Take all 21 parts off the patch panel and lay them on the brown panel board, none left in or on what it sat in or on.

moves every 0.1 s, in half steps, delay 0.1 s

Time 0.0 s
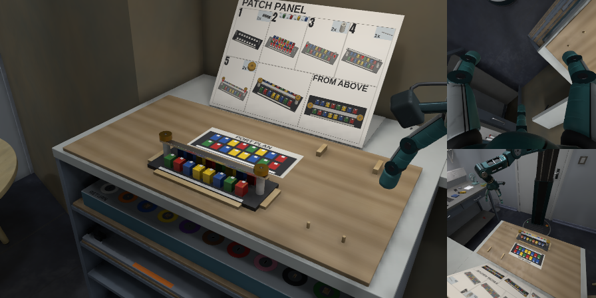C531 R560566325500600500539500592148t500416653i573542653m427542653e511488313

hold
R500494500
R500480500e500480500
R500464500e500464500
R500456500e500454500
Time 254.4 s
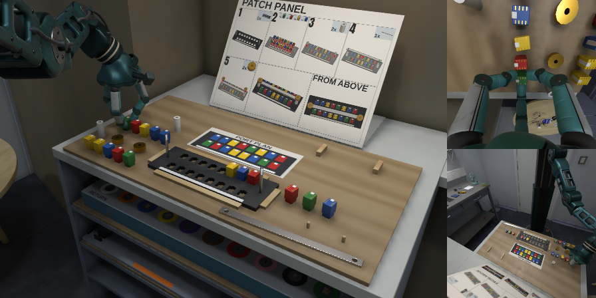C531 R442609465500600500410500456015t500483652i516509651m489506649e431543392

Rt500499500i499500500m501500500
Ri501500500m499500500
Rt500499500i501501500m498501500
Rt500498500i501501500m498501500
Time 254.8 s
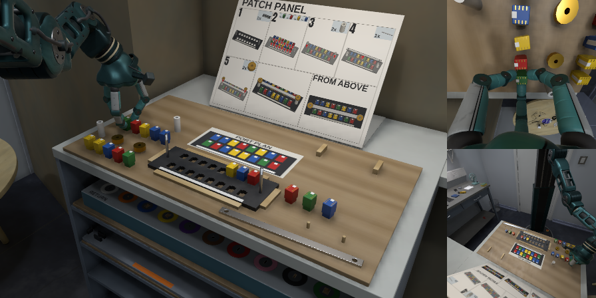C531 R442609465500600500410500456018t500481652i517510652m489507649e431543392

Rt500497500i502501500m497502500
Rt500496500i503502500m497502500
Rm497502501
Rt500498500m495503502
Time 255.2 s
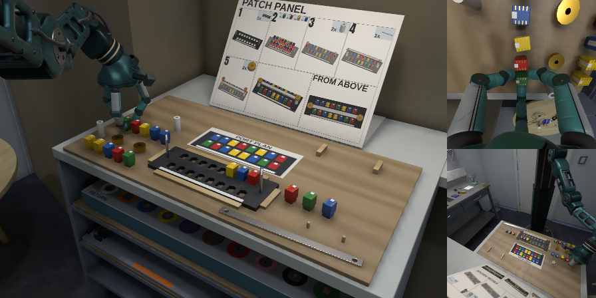C531 R442609465500600500410500456024t500478652i519511652m486508649e431544391

Rt500498500m495503502
R500492500m495503502
R500480500
R505460497i501501501
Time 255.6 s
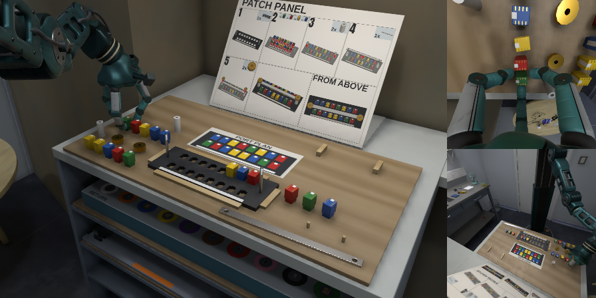C531 R442608465500600500410500456031t500475652i521512652m480511651e431544391

R514438489
R533436473
R557454451
R577478437
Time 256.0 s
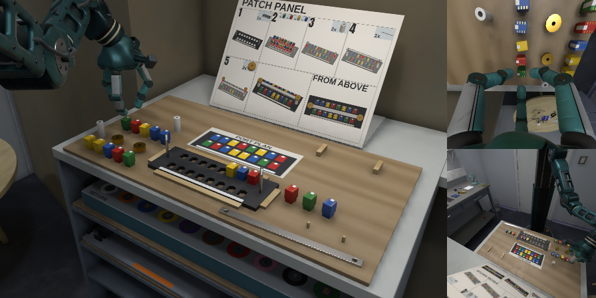C531 R446597462500600501410500456033t500475652i522513653m479512652e433548388

R584492432
R586500431
R584502433
R584500432
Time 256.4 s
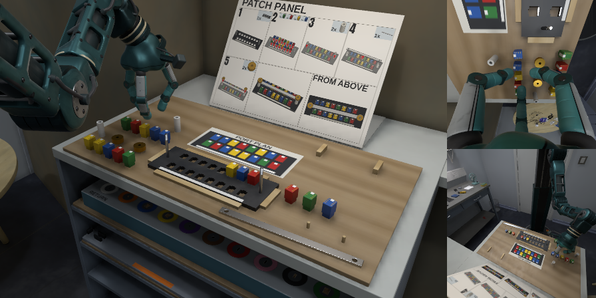C531 R463594448500600501410500456033t500475652i522513653m479512652e441559378

R582500432
R584500433
R584500433
R582502434
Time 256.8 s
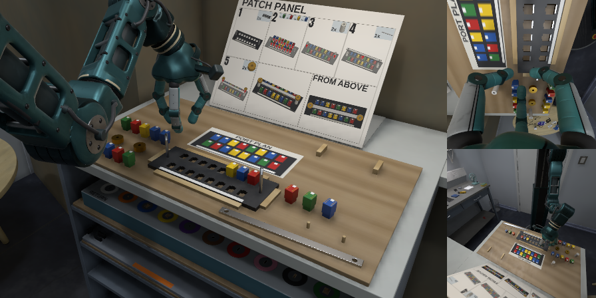C531 R481594433500600500410500456033t500475652i522513653m479512652e449566368

R582504432
R577516439
R565536448
R544548464
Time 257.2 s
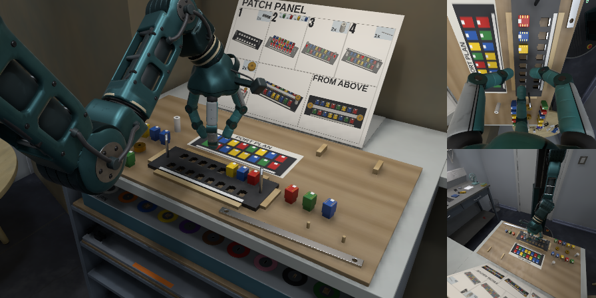C531 R498596419500600500410500455033t500475652i522513653m479512652e456570359

R521552481
R507546494
R500532500
R500516500
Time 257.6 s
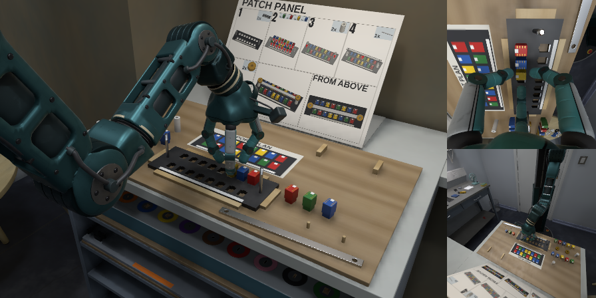C531 R504606414500600500410500455034t500475652i522513653m479512652e457572354

hold
R500500500
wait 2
Rt500504501i495497500m504498501
hold
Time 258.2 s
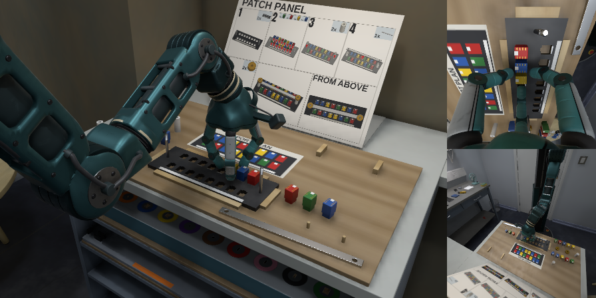C531 R504608414500600500410500456034t500475652i522513653m479512652e456573353

Rt500504500i495497499m504498500
Rt500506500i495497500m505497500
Rt500505498i494497497m506496497
Rt500515493i481489489m519489489
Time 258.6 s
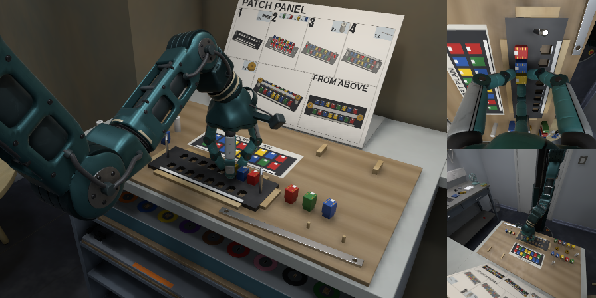C531 R504608414500600500410500456023t500480653i517510653m483510653e456573353

Rt500524485i470483477m529484478
Ri471483479m524486482
R505498497t500520489i475486483m519489487
R514498491t500515493i481489488m513492492
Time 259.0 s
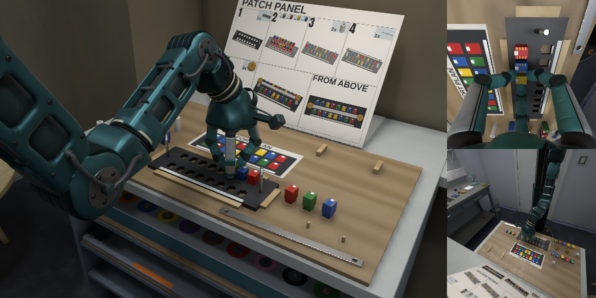C531 R504608414500600500410500456014t500483651i515508651m490506649e456573353

R518498488t500516491i479487486m515491490
R520498488t500519490i476486484m519489487
R509498494t500521488i473484481m521488485
R496498503t500523486i471483478m523487483
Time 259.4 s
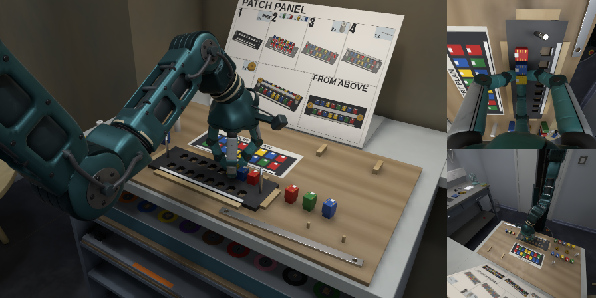C531 R505608413499600501411500455015t500482651i515509651m490506649e457573353

R493494506i471483478
R495488503t500524486i471482478m522487484
R498488500t500518490i477486484m516491490
Rt500517491i479486486m514492491
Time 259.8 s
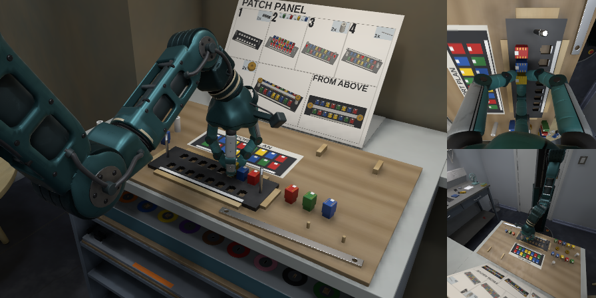C531 R504607414500600500410500456014t500483651i515508651m490506649e456573353

R498498500i479486486
Ri478486485m515492491
Ri478486485
R500492500t500515493i482488489m512494494
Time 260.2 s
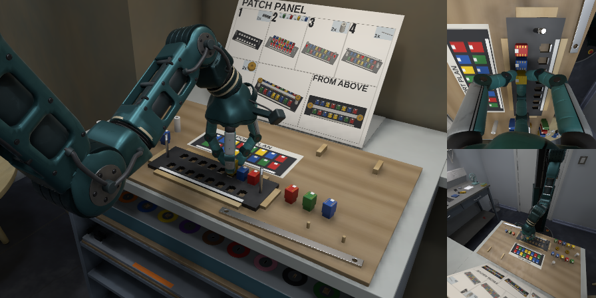C531 R504606414500600500410500456014t500482651i515509651m490506649e456573354

R500480500t500512494i484489490m509495495
R506464499500502500500t500511495i486490492m508496496
R517448494500504500500t500510495i488490492m507496496
R540450488500506500500i488491493m506497497
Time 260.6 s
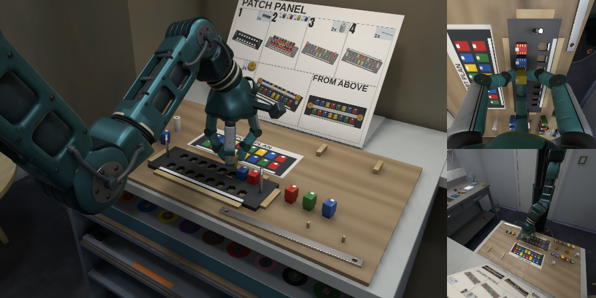C531 R504602414500600500410500456015t500482652i515509651m490506650e457572355

R571472479500508500500t500509496i489491494m505497498
R592490473500508500500i490491494m504498498
R600496471500508500500i490491494
R598498469500508500500i489491493m505497497
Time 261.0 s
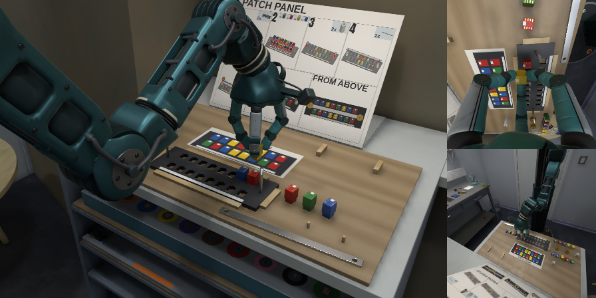C531 R518595410500600500408500461016t500482652i515509652m489506650e465568357

R598498469500508498500t501510496i488490493m506497497
R598500471500508498500t501511495i487489492m508496496
R598504471500508498500t501512494i486488491m509495495
R585516474500508498500i486488491
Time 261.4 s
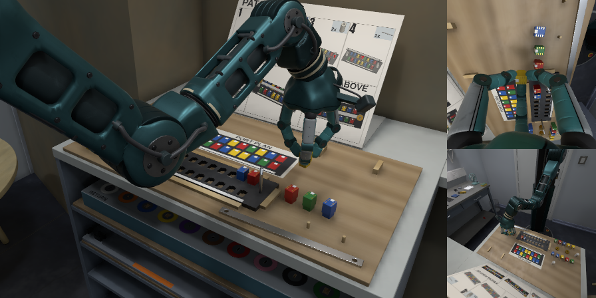C531 R539595403500600500406500466016t500482652i515509652m489506650e477562357

R561536481500508498500i486488491
R536550488502506498500i486488491m508496496
R513552495i486488491
R500544500i486488491
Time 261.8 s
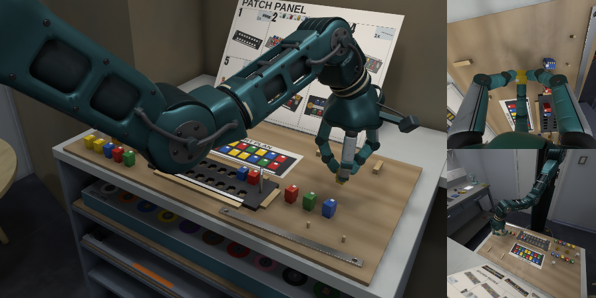C531 R554602399500600500404500472015t500482652i515509652m489506650e485557356

R498530500i486488491
R498516500500502500500t501512494i486488491
Rt501512494i486488491
R500502500500500500500t501512494i486488491
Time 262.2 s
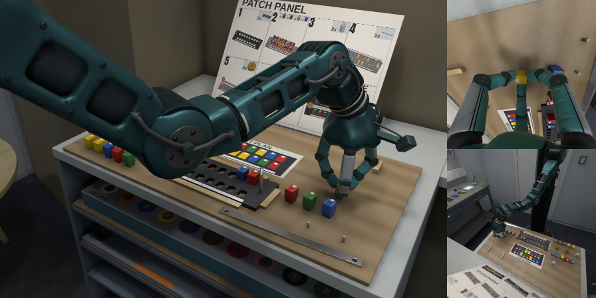C531 R554608398500600500404500472015t500482652i515509651m489506650e484558355

Rt501512494i486488491
Rt501512494i486488491m507496496
Rt500506497i493493496m504498498
Rt500501500i499500500m501500500
Rt500499500i501500500m499500500
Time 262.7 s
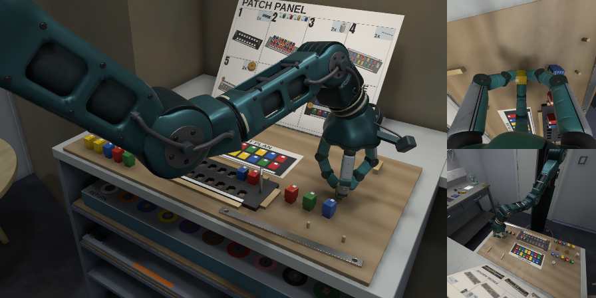C531 R554608398500600500404500472016t500481652i515509652m489506650e484558355

Rt500499500i501501500m498501500
Rt500498500i501501500m498501500
Rt500498500i502501500m497502500
Rt500495500i505503500m493504501
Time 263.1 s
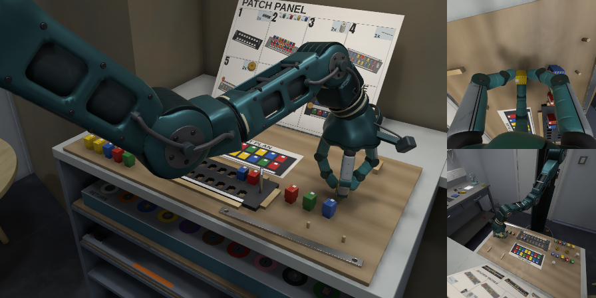C531 R554609398500600500404500472021t500479652i517510652m487507650e484558355

Rm493504502
Rt500498500m494504502
hold
R500492502m497501501
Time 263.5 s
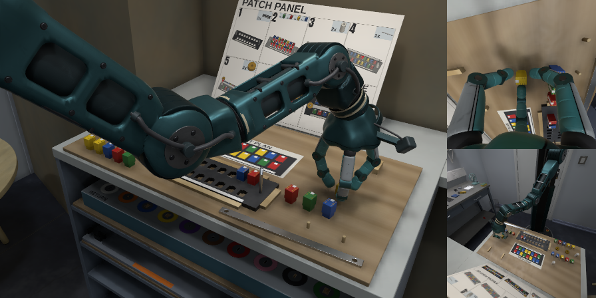C531 R554609398500600500404500472032t500475652i522513652m480511652e484558355

R500476502
R495454503500498500500t500499500
R482432504500496500500
R459430509500494500500
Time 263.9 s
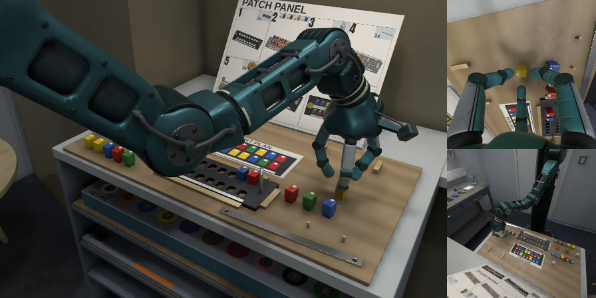C531 R553602399500600500404500472034t500475652i522513652m479512653e484558355

R426448517500492500500
R403470524498490500500
R394488528498490502500
R392500529498490502500
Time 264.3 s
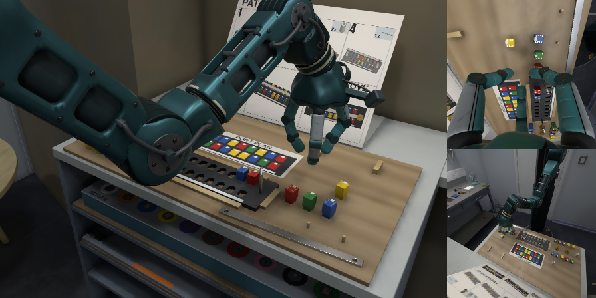C531 R537592403501600500406501466034t500474652i522513652m478512653e477562356

R392508529500490502500
R401522527500492502500
R417542521498492502500
R442556514498492500500
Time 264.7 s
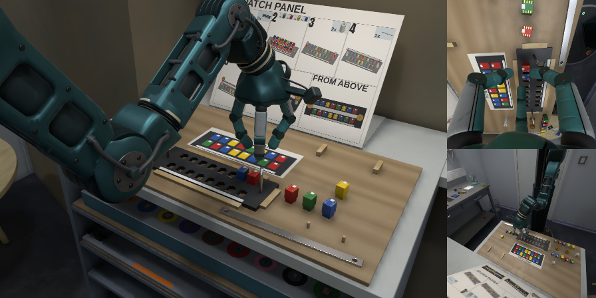C531 R515595409501600500409501460034t500474652i522513652m478512653e465569356

R471560508500494500500
R492550502
R500536500
R500520500
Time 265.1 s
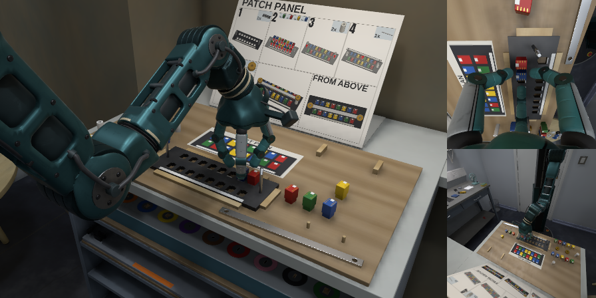C531 R509606410501600500410501456034t500474652i522513652m478512653e458573352

R500508500
hold
hold
hold
Rt500505500i496498500m504497500
